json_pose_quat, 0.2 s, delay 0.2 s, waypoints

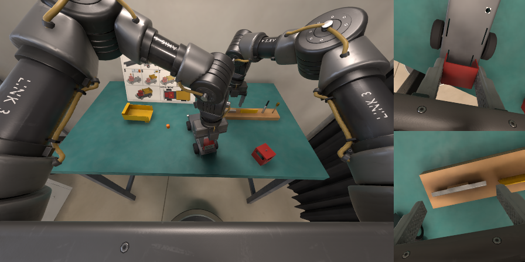R 658 -168 82, 1 0 -100, -3 -100 0, 101. L 413 -43 96, 0 0 -100, 27 -96 0, 42. Base. Head 0 52. Camera 125 0 534, 62 0 -79, 0 -100 0
{"right": {"position": [0.658, -0.168, 0.082], "rotation": [0.000, 1.000, -0.014, 0.003], "gripper": 0.101}, "left": {"position": [0.413, -0.043, 0.096], "rotation": [0.001, -0.991, -0.136, -0.001], "gripper": 0.042}, "base": [0.000, 0.000, 0.000], "head": [0.002, 0.906]}

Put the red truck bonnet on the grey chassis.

{"right": {"position": [0.658, -0.169, 0.083], "rotation": [0.000, 1.000, -0.017, 0.003]}, "left": {"position": [0.415, -0.043, 0.091], "rotation": [0.002, -0.991, -0.131, -0.006], "gripper": 0.033}}
